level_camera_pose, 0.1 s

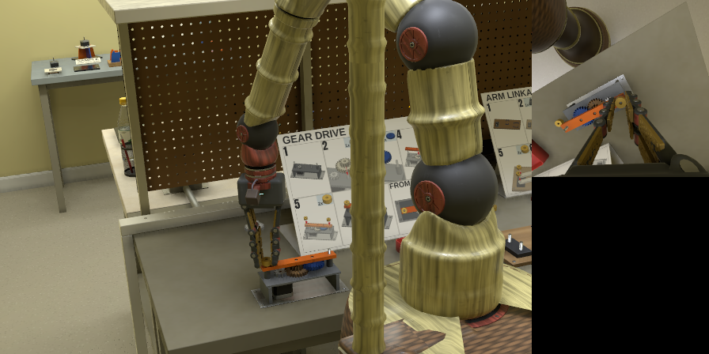R -35 683 1348, 1 100 -1, -99 1 16, 20. Base. Camera 783, -2 35 94, 100 5 0
R491671587501600499401501516020 B500500500

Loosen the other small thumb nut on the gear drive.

R491671587501600499407501464011
